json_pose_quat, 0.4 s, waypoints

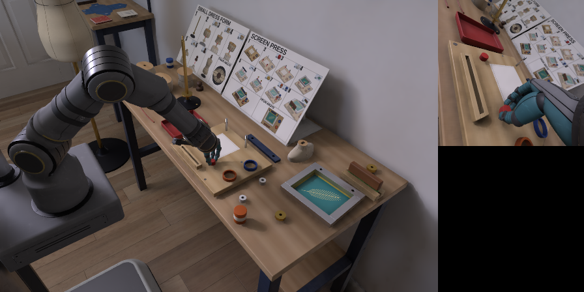R 503 -18 41, 0 0 -100, 87 50 0, 13, tips 13 25 105, 17 50 105, 4 50 105. Base. Camera 82 -691 762, 43 64 -64, 83 -56 0
{"arm": {"position": [0.503, -0.018, 0.041], "rotation": [0.001, 0.500, 0.866, -0.001], "gripper": 0.013, "thumb": [0.013, 0.025, 0.105], "index": [0.017, 0.050, 0.105], "middle": [0.004, 0.050, 0.105]}, "base": [0.000, 0.000, 0.000]}

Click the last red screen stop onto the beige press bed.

{"arm": {"position": [0.502, -0.019, 0.033], "gripper": 0.000, "thumb": [0.014, 0.038, 0.102], "index": [0.017, 0.043, 0.103], "middle": [0.004, 0.045, 0.103]}}
